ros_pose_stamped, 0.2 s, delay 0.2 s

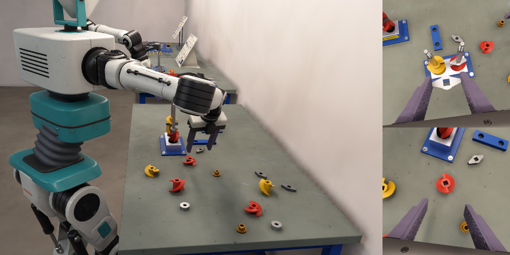R 359 -340 111, 23 36 -90, 85 -52 0, 72. L 433 -52 240, 29 -32 -90, -73 -68 1, 55. Base. Camera -541 -990 629, 74 57 -37, 62 -78 5
right_pose: {position: {x: 0.3585, y: -0.3396, z: 0.1109}, orientation: {x: -0.851, y: -0.477, z: -0.192, w: 0.107}}
right_gripper: {position: 0.0724}
left_pose: {position: {x: 0.4325, y: -0.0519, z: 0.2400}, orientation: {x: 0.895, y: -0.389, z: 0.199, w: 0.090}}
left_gripper: {position: 0.0553}
base: {forward: 0.0000, left: 0.0000, turn_left: 0.000}

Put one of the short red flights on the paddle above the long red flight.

right_pose: {position: {x: 0.3336, y: -0.4311, z: 0.1046}, orientation: {x: -0.828, y: -0.517, z: -0.183, w: 0.114}}
left_pose: {position: {x: 0.4917, y: -0.0746, z: 0.2752}, orientation: {x: 0.906, y: -0.363, z: 0.203, w: 0.083}}
left_gripper: {position: 0.0427}
base: {forward: -0.0001, left: -0.0001, turn_left: 0.000}
